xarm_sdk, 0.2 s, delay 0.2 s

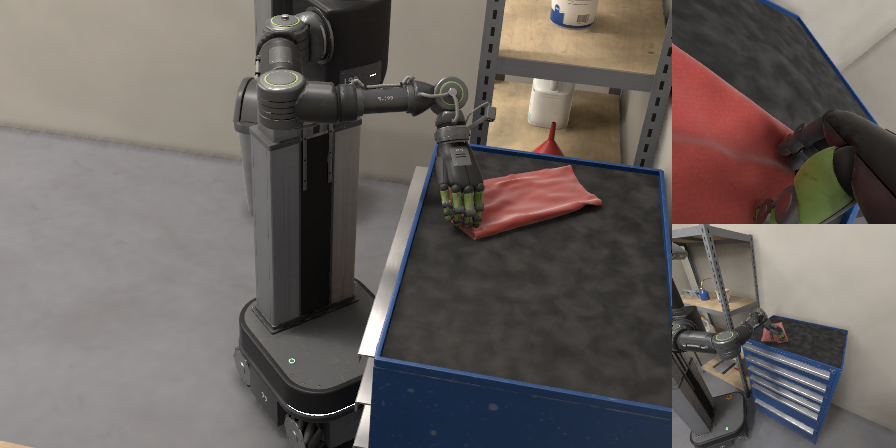R 549 -45 978, 3 -1 -100, 94 -34 3, 48, tips 16 18 114, 25 85 113, 6 81 114, -11 81 111, -28 82 97. Camera 1634 -1031 1976, -68 44 -58, 53 85 2
arm.set_servo_cartesian([548.9, -45.3, 977.6, 178.1, -0.3, 69.8])
arm.set_gripper_position(493)
arm.move_thumb(16.0, 18.0, 113.6)
arm.move_index(24.6, 84.6, 113.2)
arm.move_middle(6.0, 80.7, 114.5)
arm.move_ring(-11.4, 80.6, 111.1)
arm.move_little(-28.4, 82.5, 97.1)

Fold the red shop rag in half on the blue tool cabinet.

arm.set_servo_cartesian([555.0, -47.4, 976.5, 178.3, -0.1, 69.9])
arm.set_gripper_position(404)
arm.move_thumb(15.8, 25.0, 113.7)
arm.move_index(24.6, 89.6, 113.2)
arm.move_middle(6.0, 72.5, 114.5)
arm.move_ring(-11.4, 72.5, 111.1)
arm.move_little(-28.5, 87.4, 96.1)
